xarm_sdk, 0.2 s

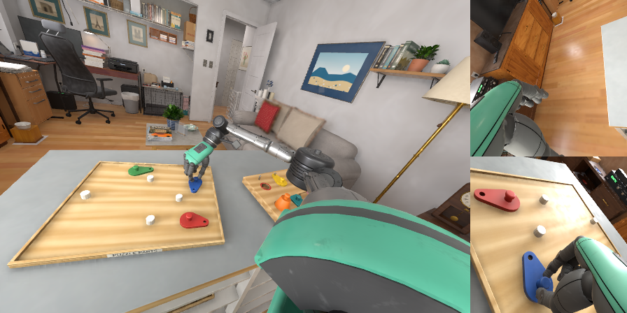R 515 -425 34, 1 0 -100, 13 99 0, 7, tips 15 30 124, 16 60 125, 6 44 74, -10 40 65, -21 39 59. L 447 220 385, 0 0 -100, -100 0 0, 96, tips 15 12 123, 21 -106 124, 4 -106 125, -13 -107 122, -28 -104 102. Base. Head -55 20. Camera 178 -77 415, 43 -77 -47, -79 -57 21
right.set_servo_cartesian([515.0, -425.1, 33.8, 179.9, 0.7, 172.6])
right.set_gripper_position(60)
right.move_thumb(15.2, 30.1, 124.0)
right.move_index(15.6, 60.1, 125.0)
right.move_middle(6.4, 43.6, 73.6)
right.move_ring(-9.6, 40.3, 65.3)
right.move_little(-21.4, 39.0, 59.1)
left.set_servo_cartesian([447.3, 219.9, 385.3, 179.9, 0.0, -90.0])
left.set_gripper_position(850)
left.move_thumb(15.1, 12.0, 123.1)
left.move_index(21.1, -105.7, 124.2)
left.move_middle(4.0, -106.2, 125.3)
left.move_ring(-12.5, -106.9, 121.5)
left.move_little(-28.1, -104.4, 102.2)
base.move(0.0, 0.0, 0.0)
head.move(-55.2, 20.3)

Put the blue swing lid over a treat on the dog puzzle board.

right.set_servo_cartesian([515.2, -425.2, 35.0, 179.9, 0.7, 172.6])
right.set_gripper_position(0)
right.move_thumb(16.1, 39.8, 122.3)
right.move_index(17.4, 51.7, 122.7)
right.move_middle(6.4, 43.5, 71.1)
right.move_ring(-9.6, 40.3, 62.6)
right.move_little(-20.4, 38.9, 56.5)
left.set_servo_cartesian([447.3, 220.0, 385.3, 179.9, 0.0, -90.0])
base.move(-0.1, 0.0, 0.0)
